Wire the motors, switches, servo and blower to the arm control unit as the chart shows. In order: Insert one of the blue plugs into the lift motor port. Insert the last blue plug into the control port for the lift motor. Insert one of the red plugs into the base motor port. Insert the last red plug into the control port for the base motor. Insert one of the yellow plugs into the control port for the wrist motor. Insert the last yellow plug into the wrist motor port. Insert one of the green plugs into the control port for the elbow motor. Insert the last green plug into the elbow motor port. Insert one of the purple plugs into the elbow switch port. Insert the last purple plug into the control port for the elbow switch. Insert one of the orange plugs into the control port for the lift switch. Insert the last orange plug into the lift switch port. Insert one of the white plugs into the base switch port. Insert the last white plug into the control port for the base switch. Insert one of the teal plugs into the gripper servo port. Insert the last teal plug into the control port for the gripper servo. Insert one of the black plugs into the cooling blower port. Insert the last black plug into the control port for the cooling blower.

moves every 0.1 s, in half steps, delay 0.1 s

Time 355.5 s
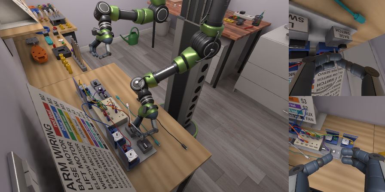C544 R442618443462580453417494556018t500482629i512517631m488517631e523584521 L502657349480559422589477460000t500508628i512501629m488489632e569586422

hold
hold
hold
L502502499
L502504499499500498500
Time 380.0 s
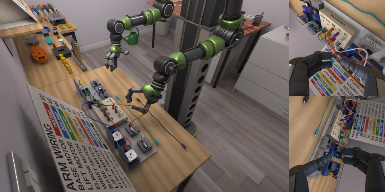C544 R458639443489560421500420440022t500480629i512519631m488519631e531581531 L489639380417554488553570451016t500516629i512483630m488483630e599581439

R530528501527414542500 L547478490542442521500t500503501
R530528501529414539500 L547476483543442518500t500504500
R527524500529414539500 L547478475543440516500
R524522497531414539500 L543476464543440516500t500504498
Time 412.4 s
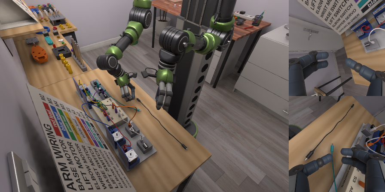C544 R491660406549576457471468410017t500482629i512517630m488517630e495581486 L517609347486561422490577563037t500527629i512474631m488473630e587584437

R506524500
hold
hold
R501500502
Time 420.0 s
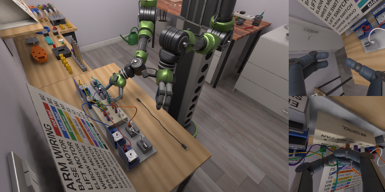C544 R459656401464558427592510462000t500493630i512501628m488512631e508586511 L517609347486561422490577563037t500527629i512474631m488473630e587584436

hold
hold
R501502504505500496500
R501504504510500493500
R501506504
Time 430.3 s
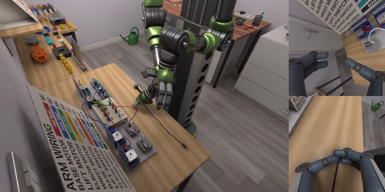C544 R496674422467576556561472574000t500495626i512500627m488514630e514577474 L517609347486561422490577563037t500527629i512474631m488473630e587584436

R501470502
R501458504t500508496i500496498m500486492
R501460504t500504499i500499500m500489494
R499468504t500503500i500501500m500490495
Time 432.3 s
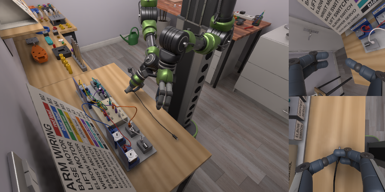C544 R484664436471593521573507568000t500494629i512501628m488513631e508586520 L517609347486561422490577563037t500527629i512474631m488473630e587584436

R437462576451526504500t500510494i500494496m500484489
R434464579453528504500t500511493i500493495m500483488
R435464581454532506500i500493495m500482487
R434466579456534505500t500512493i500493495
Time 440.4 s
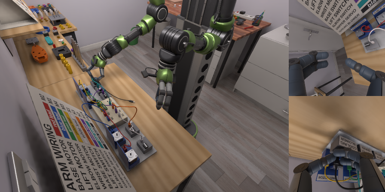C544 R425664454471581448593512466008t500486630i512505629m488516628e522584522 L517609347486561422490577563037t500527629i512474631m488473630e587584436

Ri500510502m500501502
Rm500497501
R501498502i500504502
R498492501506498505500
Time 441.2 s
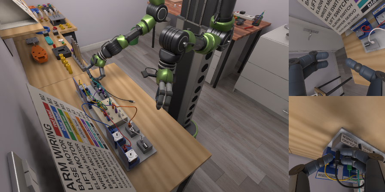C544 R424661454467582454593521470016t500483630i512517631m488516630e521584523 L517609347486561422490577563037t500527629i512474631m488473630e587584436

Ri500499500
hold
Rt500505500i500496500m500496501
Rt500506500i500495500
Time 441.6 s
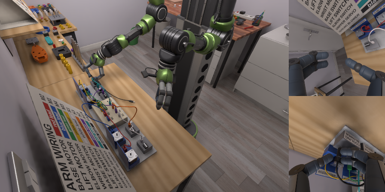C544 R424660454465583456593524471016t500483630i512516631m488516630e521584523 L517609347486561422490577563037t500527629i512474631m488473630e587584436

R502500501t500506499i500495499m500495500
Rt500506500i500495500m500494500
Rt500506500i500495500m500494500
Rt500505500i500495500m500495500
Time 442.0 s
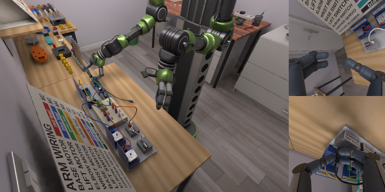C544 R424660454465583456593524471002t500491630i512509631m488510632e521584523 L517609347486561422490577563037t500527629i512474631m488473630e587584436

Rt500499499i500495500m500500499
Ri500495500
Rt500499499i500495500
Ri500495500
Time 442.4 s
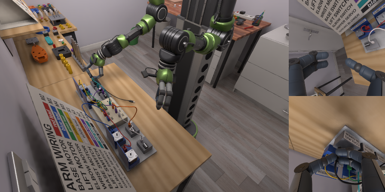C544 R424660454465583456593524471000t500490629i512505631m488510631e521584523 L517609347486561422490577563037t500527629i512474631m488473630e587584436

Rt500504498i500499498m500496498
hold
Rt500504498i500500498
Rt500504498m500496498
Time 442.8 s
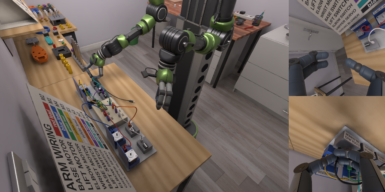C544 R424660454465583456593524471000t500492629i512503629m488510631e521584523 L517609347486561422490577563037t500527629i512474631m488473630e587584436

Rm500495498
R500502500t500504498i500498499
R500506500t500504498m500495498
R501510502i500497499
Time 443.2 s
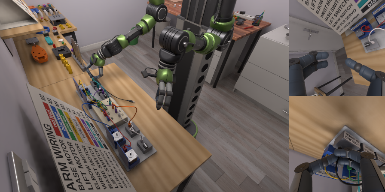C544 R424660453465583456593524471000t500493628i512502629m488509630e521584523 L517609347486561422490577563037t500527629i512474631m488473630e587584436

R502512501
R501514502t500502499i500499500m500497499
R501516502
R501518504
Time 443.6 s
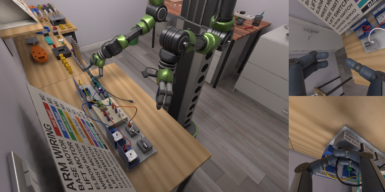C544 R424661453465582456593524471000t500493628i512501629m488508629e520584523 L517609348486561422490577563037t500527629i512474631m488473630e587584436

R501520504
hold
R501512502
hold
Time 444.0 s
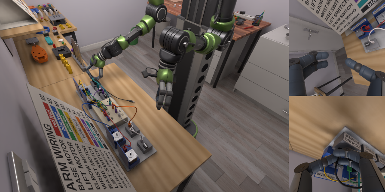C544 R424662453465583456593524471000t500493627i512501629m488508629e520585522 L517609347486561422490577563037t500527629i512474631m488473630e587584436

hold
R501506502
R502500501500500500500t500502500i500501501m500498500
Rt500499500i500505501m500500501
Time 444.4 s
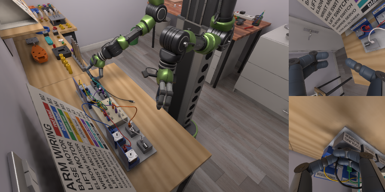C544 R424662453465583456593524471000t500492628i512501629m488508630e520585523 L517609347486561422490577563037t500527629i512474631m488473630e587584436

Rt500494502i500511502m500505501
Rt500490501i500512501m500508500
Rt500490502i500514502m500509501
R500500500i500512502m500508501
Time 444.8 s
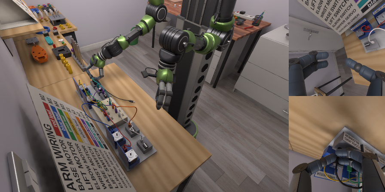C544 R424662453465583456593524471008t500486629i512510630m488513630e520585523 L517609347486561422490577563037t500527629i512474631m488473630e587584436

Ri500506501m500503501
Rt500499500i500502500
R502498501m500499500
R506492506
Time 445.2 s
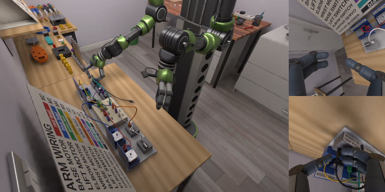C544 R424662453465583456593524471019t500481630i512518631m488517631e520585523 L517609347486561422490577563037t500527629i512474631m488473630e587584436

R510486512i500499500
R520474523498502499500
R530466530497504497500
R542456529491510490500
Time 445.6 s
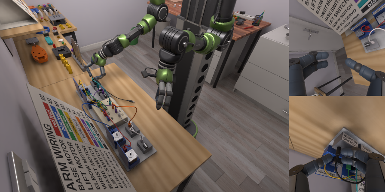C544 R427659456465582455593523470018t500481630i512517631m488517631e525583526 L517609347486561422490577563037t500527629i512474631m488473630e587584436

R549450516483518484500
R557450495475526474500
R564458476470532463500
R571468457469536453500
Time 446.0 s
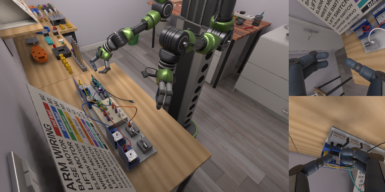C544 R436650456470580449589505455018t500481630i512517631m488517631e530581533 L517609348486561422490577563037t500527629i512474631m488473630e587584436

R578478447471536446500
R582486439476534441500
R585494436481534437500
R587498436486532433500
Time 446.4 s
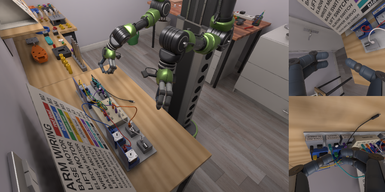C544 R451647446484579441572468439018t500481630i512517631m488517631e526582534 L517609348486561422490577563037t500527629i512474631m488473630e587584436

R586502434492530431500
R583508437500528431500
R576514439506526431500
R567522446514524431500
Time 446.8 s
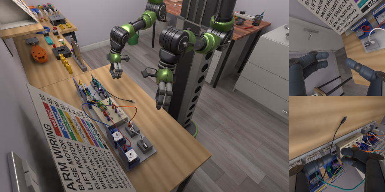C544 R466648434506579439541443429018t500481630i512517631m488517631e518584527 L517609348486561422490577563037t500527629i512474631m488473630e587584436

R558530451521522433500
R548538458528520435500
R541542462535518435500
R534544467538516438500
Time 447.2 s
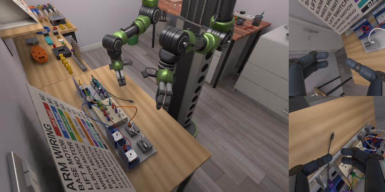C544 R477656426534580451503447416018t500481630i512517631m488517631e507586511 L517609347486561422490577563037t500527629i512474631m488473630e587584436

R529540470539514444500
R523532478536510453500
R518524484531506463500
R512518492522504475500
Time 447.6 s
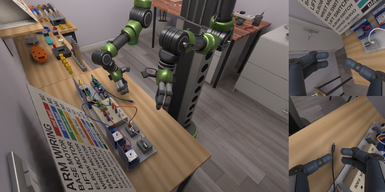C544 R481661422552577463486465407018t500481630i512517631m488517631e495583494 L517609347486561422490577563037t500527629i512474631m488473630e587584437

R508512498514502485500
R504506501
hold
hold
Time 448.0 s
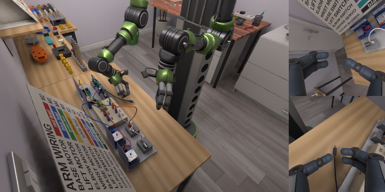C544 R482663422557575467483472406018t500481630i512517631m488517631e492581488 L517609347486561422490577563037t500527629i512474631m488473630e587584437

R501500502
hold
R501500502
hold
R501500502
hold
R501500502
R501500502
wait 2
R506508498
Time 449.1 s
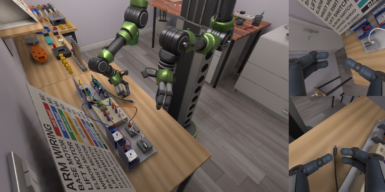C544 R482663422557575467483472406018t500481630i512517631m488517631e492581488 L517609347486561422490577563037t500527629i512474631m488473630e587584437

R511518496500498500500
R517534493
R519542492500496500500
R517542493
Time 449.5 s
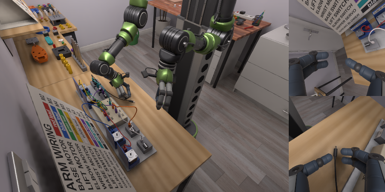C544 R484669420557575468484472405018t500481630i512517631m488517631e490580485 L517609347486561422490577563037t500527629i512474631m488473630e587584437

R513536496
R508528500
R504518501
hold
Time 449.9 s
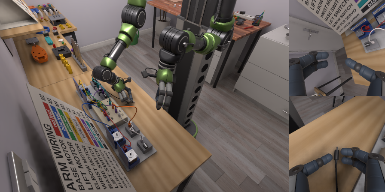C544 R486674420558575469485472405018t500482629i512517631m488517631e488578481 L517609347486561422490577563037t500527629i512474631m488473630e587584437

R501506502t500500501
hold
R500504500t500499502
Rt500503502i500495500m500495500
hold
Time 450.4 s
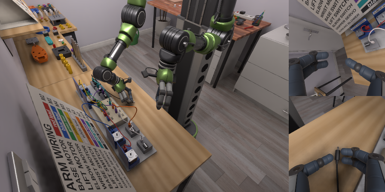C544 R486674420558575469485472405016t500484628i512517631m488517631e488578480 L517609347486561422490577563037t500527629i512474631m488473630e587584436

Rt500503501i500495500m500495500
Rt500504501i500495500m500495500
Rt500504501i500495500m500495500
Rt500505500i500495500m500495500
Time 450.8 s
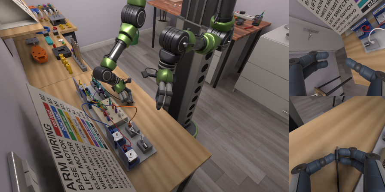C544 R486674419557575468485471405005t500489630i512510631m488513631e488578480 L517609347486561422490577563037t500527629i512474631m488473630e587584437

Rt500499500i500495500m500499500
Rt500503498i500498499m500497499
Rt500509493i500494496m500492496
Rt500515489i500491493m500487494
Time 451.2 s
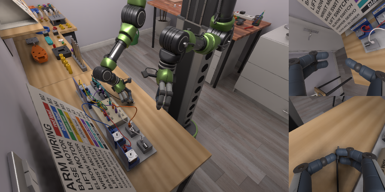C544 R486674419557575468485471405000t500492629i512505630m488513630e488578480 L517609347486561422490577563037t500527629i512474631m488473630e587584437

Rt500514489i500491493m500486492
Rt500512492i500493495m500484492
hold
Ri500495497
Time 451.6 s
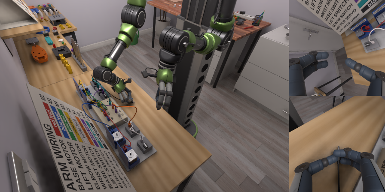C544 R486674419557575468485471405000t500494626i512501626m488513630e488578480 L517609347486561422490577563037t500527629i512474631m488473630e587584437

R501498504m500483491
R501490504
R501478504
R501462502t500509495i500497498m500485492
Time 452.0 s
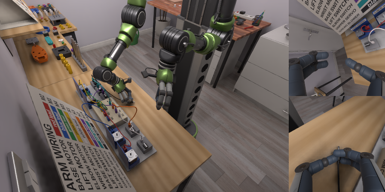C544 R486674419557576468485472405000t500494627i512501627m488513631e489578482 L517609347486561422490577563037t500527629i512474631m488473630e587584437

R501456504t500505498i500500501m500488494
R501462504t500503500i500501501m500490495
R501474504t500505498i500500499m500489494
Rt500504498i500500499m500490494
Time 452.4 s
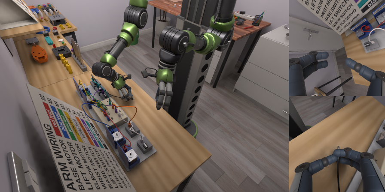C544 R486667420557576468485472405000t500493628i512502628m488512631e492580486 L517609347486561422490577563037t500527629i512474631m488473630e587584437

Rt500505498i500499499
R500498500
hold
hold
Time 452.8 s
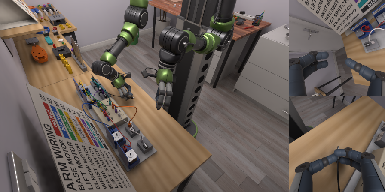C544 R486666420558575468485472405000t500493629i512502628m488512631e492580486 L517609347486561422490577563037t500527629i512474631m488473630e587584437

hold
R500498500497498505500
R498498499495496510500
R493496496489494520500
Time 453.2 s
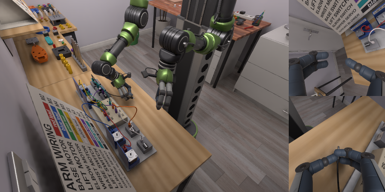C544 R486666419556576468487470405000t500493629i512503628m488512631e493581487 L517609347486561422490577563037t500527629i512474631m488473630e587584437

R489494493484492530500
R484488490479490540500
R481480487477488547500
R476474484476486551500t500504498m500489493
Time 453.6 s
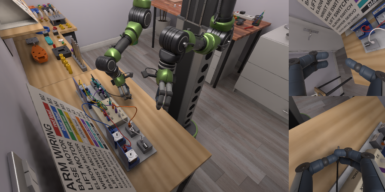C544 R482664417540583462500459409000t500493629i512503628m488512631e499583495 L517609347486561422490577563037t500527629i512474631m488473630e587584437

R473472481477484553500
R471470480477484555500
R470470478479484555500t500506497i500497498m500488492
R469470480481484554500t500507496i500496498m500486491
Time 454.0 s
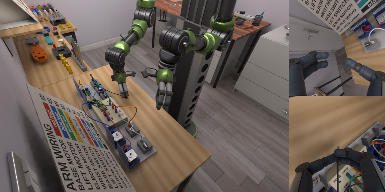C544 R476659413513587453528451417000t500493629i512502628m488512631e504585503 L517609347486561422490577563037t500527629i512474631m488473630e587584437

R469472482483482553500t500506497i500497498m500487492
R469474487485482555500t500504499i500499500m500489493
R467476489485480555500t500506498i500498499m500487492
R467480493490478555500t500507496i500497498m500486491
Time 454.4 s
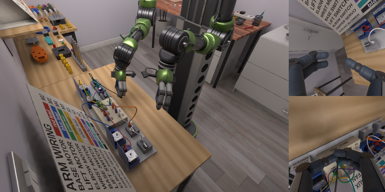C544 R470655410493584447550457425000t500493629i512502628m488512631e507586508 L517609347486561422490577563037t500527629i512474631m488473630e587584436

R467482495492476555500t500509494i500495497m500485490
R465482496494476554500t500511493i500494496m500484489
R466482498494474554500t500512492i500494495m500482488
R463482497496474554500t500513491i500494495
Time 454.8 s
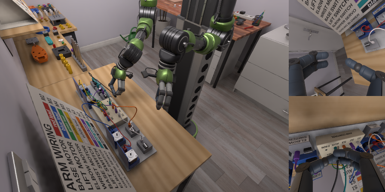C544 R463651409474576441572475436000t500493629i512501628m488512631e508586513 L517609347486561422490577563037t500527629i512474631m488473630e587584436

R466484498497472553500i500493495m500481487
R467484495499472551500
R470490497500474548500
R477504499502478539500
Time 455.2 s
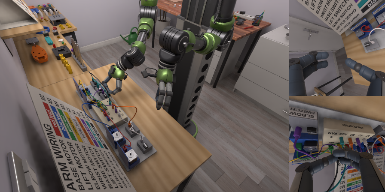C544 R456649408461565435587503451000t500494629i512500628m488513631e509586516 L517609347486561422490577563037t500527629i512474631m488473630e587584436

R485518498501482529500
R492528500501488516500t500511493i500495496
R496532501499494509500t500508496i500498498m500484490
R499530502499498504500t500504499i500501500m500487492
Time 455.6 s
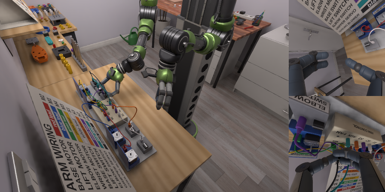C544 R454654408459561432590512457000t500493629i512500628m488512631e509586515 L517609347486561422490577563037t500527629i512474631m488473630e587584436

R501522502
R502512501
Ri500499499
hold
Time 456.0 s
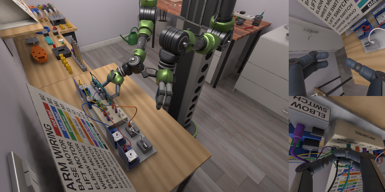C544 R454656408459561432590513457000t500493630i512502628m488512631e509586514 L517609347486561422490577563037t500527629i512474631m488473630e587584436

R501498502
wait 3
R501500502
R501502502501500498500
R501504502503500497500
R502506501503500495500
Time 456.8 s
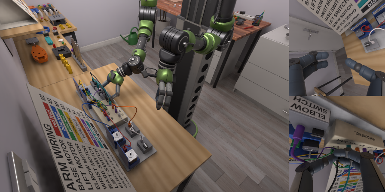C544 R454656408460562433590512458000t500493630i512502628m488512631e509586513 L517609347486561422490577563037t500527629i512474631m488473630e587584436

R502506501
R503506503501500498500t500508494m500491496
R501504504
R501504502
